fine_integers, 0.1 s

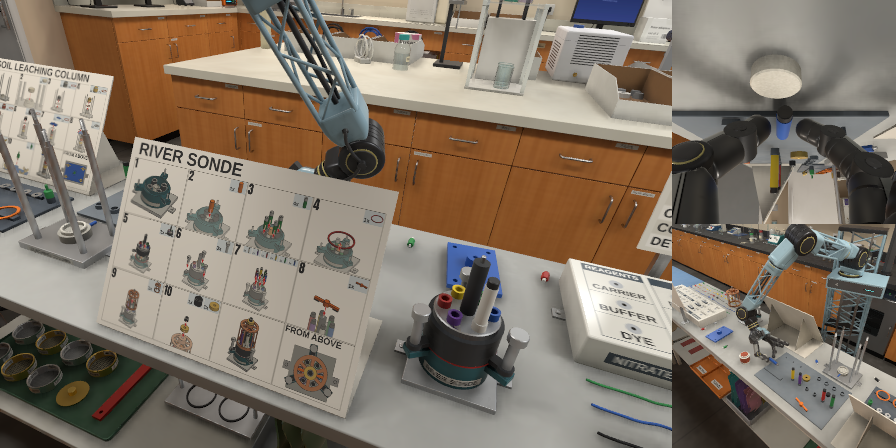R 714 -228 34, 18 63 -76, -95 31 3, 23, tips 0 -25 176, 30 121 160, 0 22 178, -30 122 159. Base. Camera 3 -413 480, 86 6 -51, 11 -99 6
71445,-22755,3430,-14718,20465,5844,2306,0,-2465,17574,3034,12103,16027,0,2172,17803,-3034,12245,15907,0,0,0

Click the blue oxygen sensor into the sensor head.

71344,-22766,3211,-14718,20465,5845,2299,0,-2391,17499,3034,12556,15584,0,2263,17816,-3034,12499,15660,0,-3,1
